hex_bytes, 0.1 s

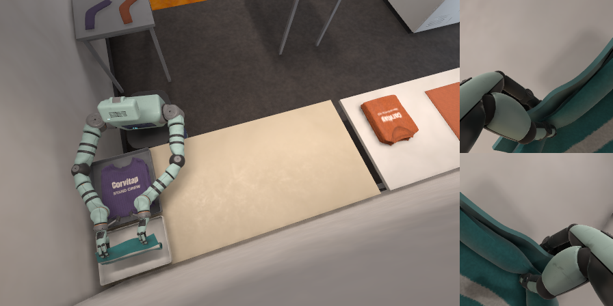R -574 1207 -98, 23 53 -81, 15 -85 -51, 11, tips 14 29 103, 18 53 105, 3 52 104. L -398 1207 -45, 18 54 -83, -12 84 52, 7, tips 13 -24 106, 20 -43 105, 3 -43 105. Base. Camera 1430, 2 94 34, 100 -3 0

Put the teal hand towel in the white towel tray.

800800800800800800FFF80080080080080080080080080080080180B800800800FFF800800800800800800800800800800800800
